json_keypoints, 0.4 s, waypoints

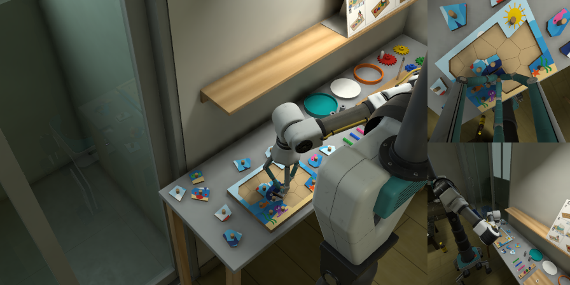R 383 -209 49, 0 0 -100, -90 -44 0, 7, tips 0 -10 199, 9 5 199, -8 5 199. Base. Camera -224 515 1262, 54 -41 -73, -64 -77 -4
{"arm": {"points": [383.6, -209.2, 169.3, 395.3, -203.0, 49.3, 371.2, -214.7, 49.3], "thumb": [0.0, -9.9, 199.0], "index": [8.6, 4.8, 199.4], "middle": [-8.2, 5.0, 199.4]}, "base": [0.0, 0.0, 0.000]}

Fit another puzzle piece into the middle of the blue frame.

{"arm": {"points": [384.6, -208.7, 166.4, 393.0, -205.4, 46.4, 374.8, -213.9, 46.5], "thumb": [0.0, -0.3, 195.9], "index": [-4.2, -3.0, 194.1], "middle": [5.5, -2.9, 193.6]}}
